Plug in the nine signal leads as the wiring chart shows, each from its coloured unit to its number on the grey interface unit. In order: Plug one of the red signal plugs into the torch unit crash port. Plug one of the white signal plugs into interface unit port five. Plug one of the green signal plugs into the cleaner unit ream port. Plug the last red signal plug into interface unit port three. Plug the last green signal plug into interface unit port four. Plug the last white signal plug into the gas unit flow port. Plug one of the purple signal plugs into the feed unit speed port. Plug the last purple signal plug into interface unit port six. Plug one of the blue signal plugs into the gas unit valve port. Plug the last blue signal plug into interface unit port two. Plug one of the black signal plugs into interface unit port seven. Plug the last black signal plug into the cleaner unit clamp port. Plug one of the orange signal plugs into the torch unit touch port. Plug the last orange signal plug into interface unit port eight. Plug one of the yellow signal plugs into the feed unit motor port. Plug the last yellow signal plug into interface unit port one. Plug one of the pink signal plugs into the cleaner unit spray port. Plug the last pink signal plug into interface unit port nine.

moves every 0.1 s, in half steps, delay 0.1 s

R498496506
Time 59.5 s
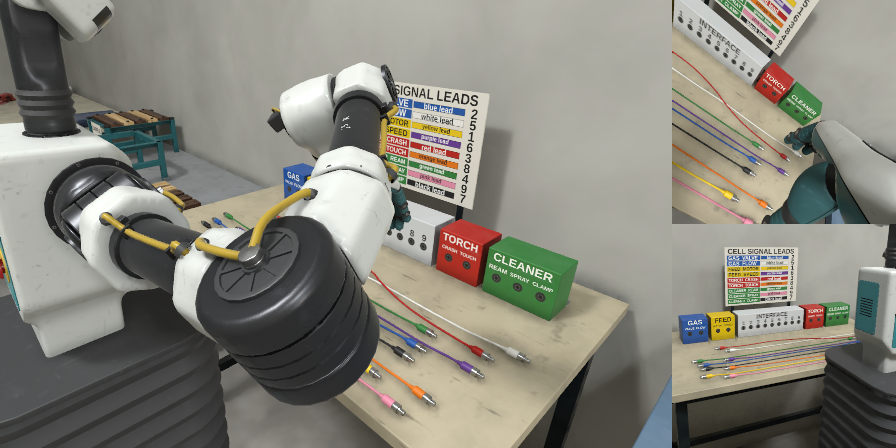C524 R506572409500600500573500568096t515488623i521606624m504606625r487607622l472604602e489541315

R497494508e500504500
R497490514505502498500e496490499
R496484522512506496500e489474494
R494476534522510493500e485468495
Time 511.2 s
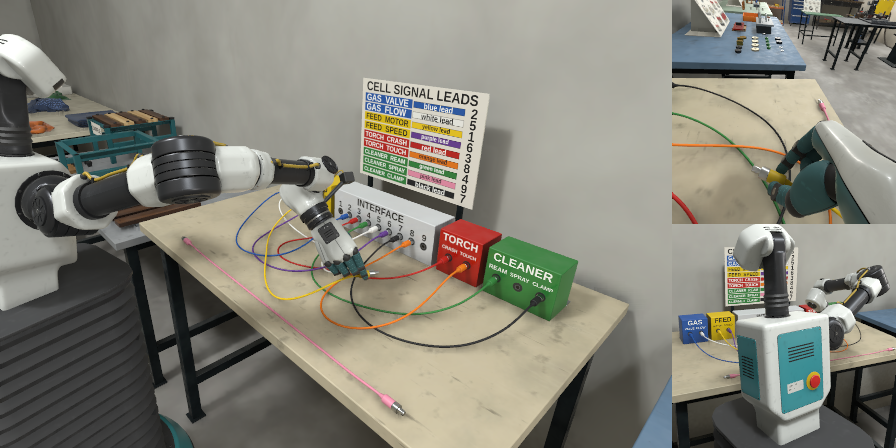C524 R511622460548587515529500404004t517533625i516558626m507545562r490543555l478542551e437551420

B513525539
B517534554
B519540563
B520543568
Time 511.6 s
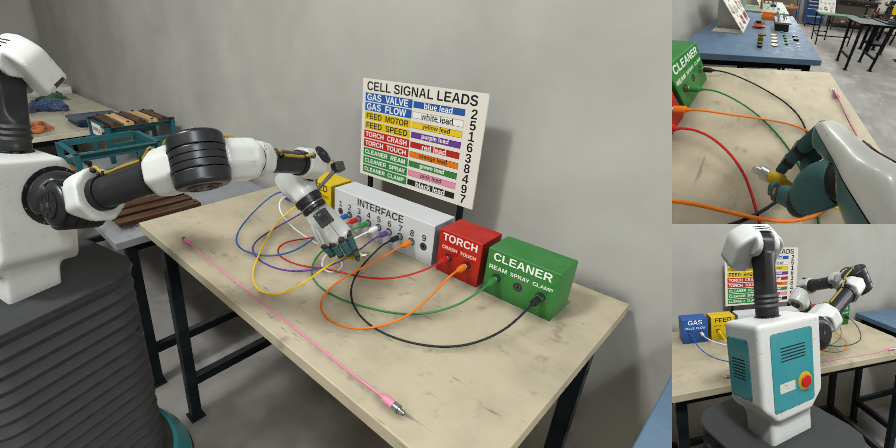C524 R504621494546586520540500409004t517533625i516558626m507545562r490543555l478542551e435550450

B520542566
B518538560
B514529546
B509519530
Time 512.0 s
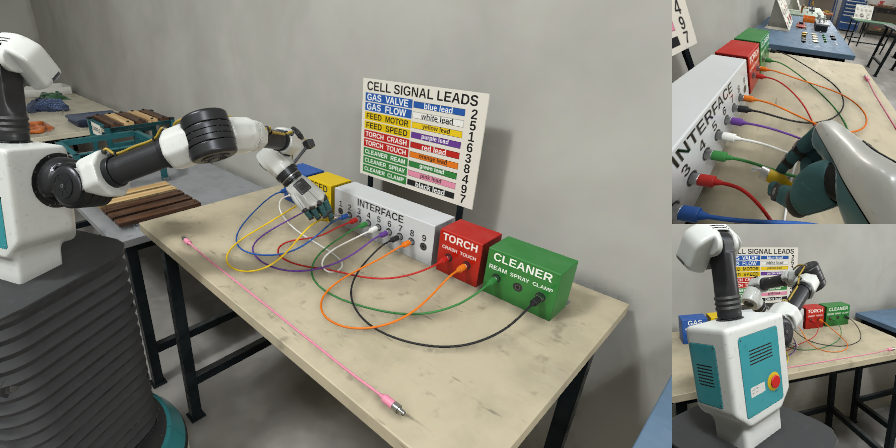C524 R487621543542587528556500417004t517533625i516558626m507545562r490543555l478542551e428551484

B504508513
hold
hold
hold
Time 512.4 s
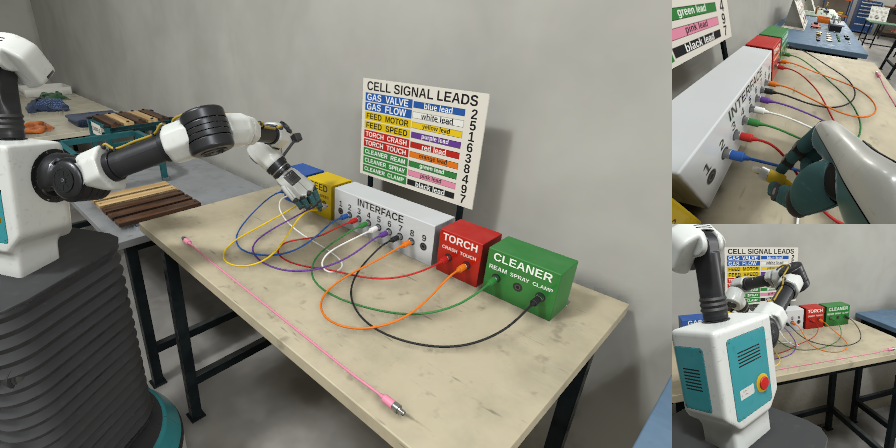C524 R483622552540587530559500419004t517533625i516558626m507545562r490543555l478542551e426552488

hold
hold
Rt500512496
hold
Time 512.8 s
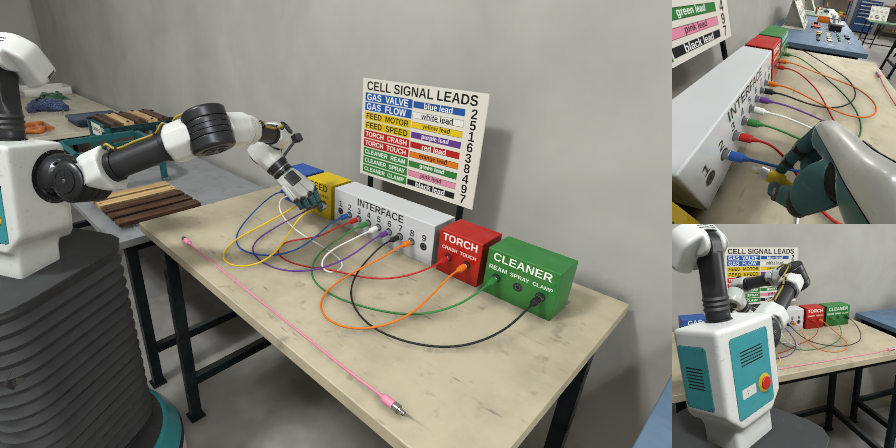C524 R482621552540586530559500419004t517533625i516558626m507545562r490543555l478542551e426551489

hold
hold
R499496502500498500500
R508504513500488500500
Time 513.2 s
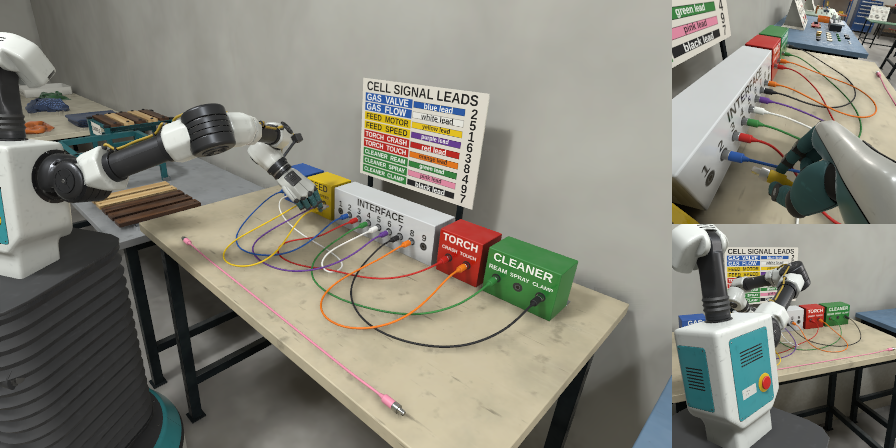C524 R482622552540587530559500419004t516534624i516558626m507545562r490543555l478542551e426551488

R518514526500478500500
R523528530500480500500
R522534527t501514496i502486495m500500501
R520530522t502516495i503484494
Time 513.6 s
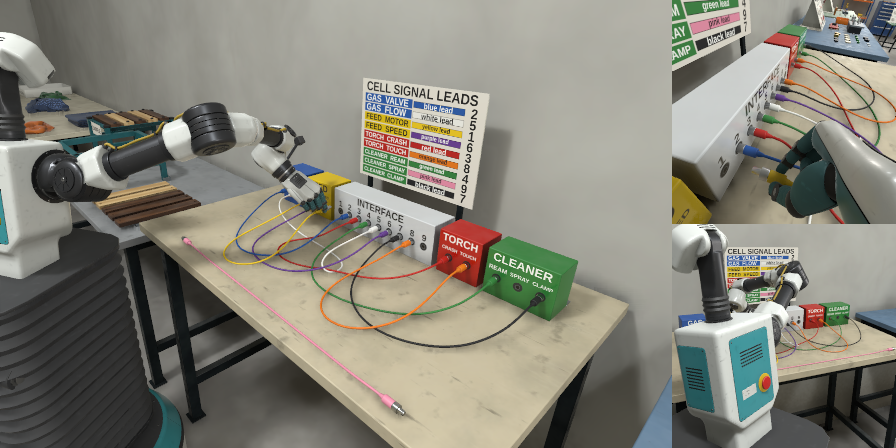C524 R487626557536587534568500427004t516534624i516558626m507545562r490543555l478542551e426550495

R516520521t502519494i503482493
R509506512t503521492i504480491
Rt502518493i503482492
Rt501511496i501489496m500500499
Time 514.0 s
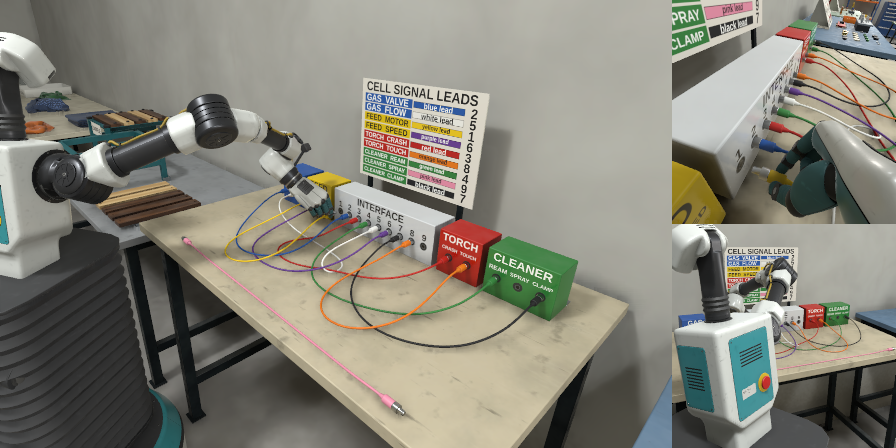C524 R490631561536587534568500427003t516534624i518558626m507545563r490543555l478542551e425549501

hold
Rt502511497
hold
R499496502
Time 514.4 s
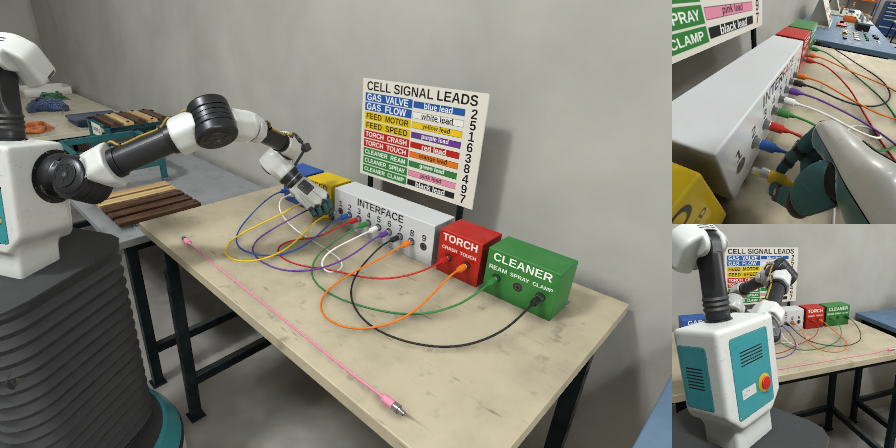C524 R490630561536587534568500427004t516534624i516558625m507545562r490543555l478542551e425549501

R506498506
R510498508
R510498508
R506494506
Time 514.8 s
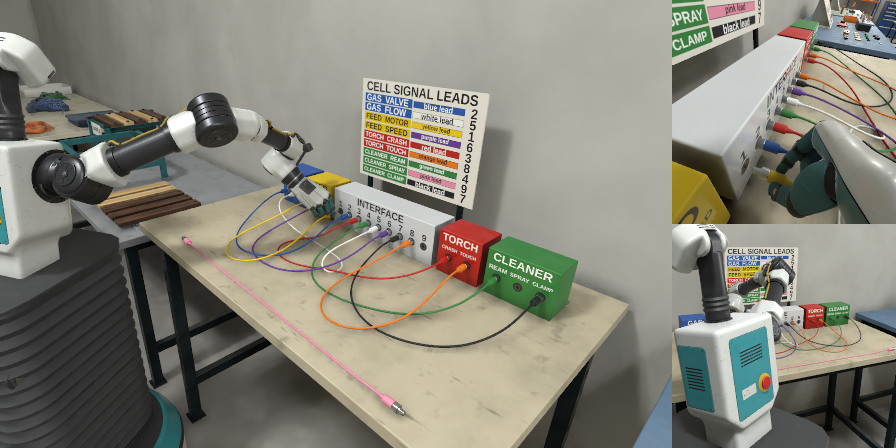C524 R492631562536587534568500427004t516534624i516558625m507545562r490543555l478542551e425549505

R502494505
hold
R498496499
hold
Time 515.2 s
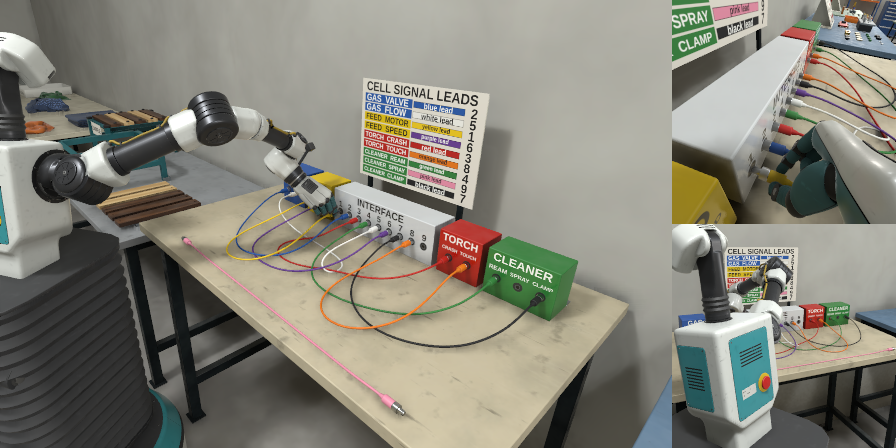C524 R493631563536587534568500427004t516534624i516558625m507545562r490543555l478542551e424549506

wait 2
R498498499
R500498500
R500496500
R499494502
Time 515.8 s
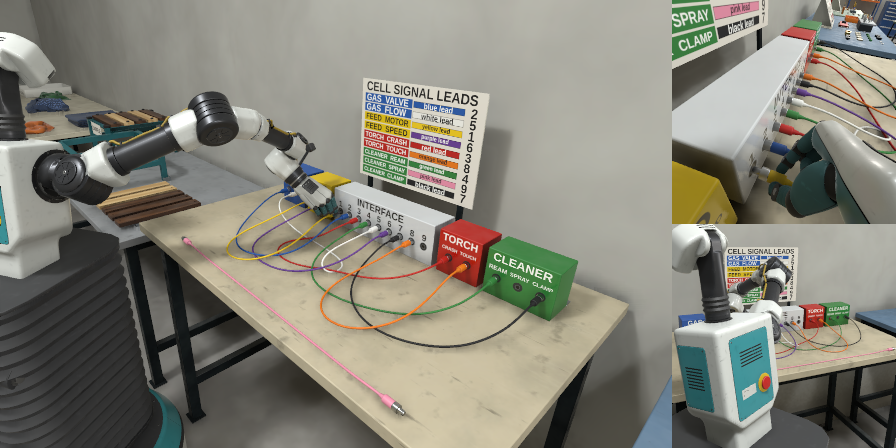C524 R493631564536587534568500427004t516534624i516558625m507545562r490543555l478542551e424549507

R499494502
hold
hold
hold
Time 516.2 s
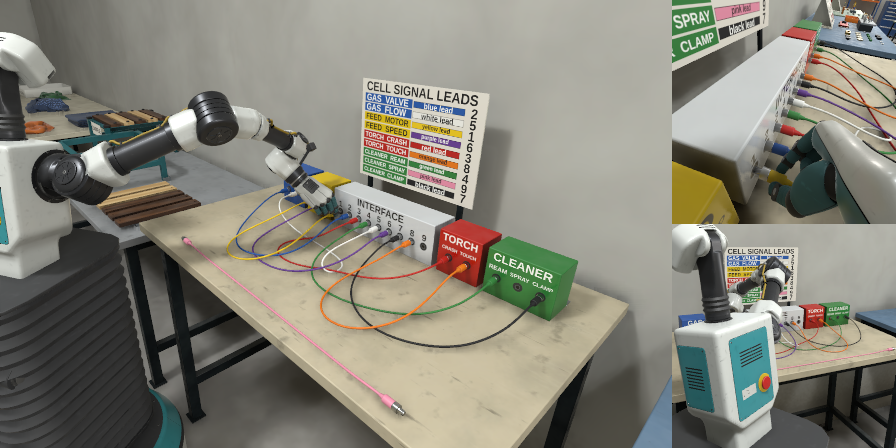C524 R493631564536587534568500427004t516534624i516558625m507545562r490543555l478542551e424549507

R497494503501508498500t502515495i503485495m500500501
R495492507501512498500t502518494i503483494
R498494506500508500500t503522492i504479492
R504498501502500501500t503524490i504475489
